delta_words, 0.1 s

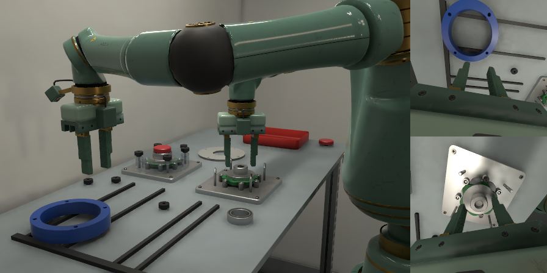R 87 306 1003, 0 100 0, 100 0 7, 52. L -207 241 771, 0 100 0, 55 0 83, 36. Base. Camera 1195, 0 24 97, 100 0 0

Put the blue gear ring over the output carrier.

R left 1 up 27 away 9 tipaway 0 L left 2 down 10 away 10 cw 3 B500500500
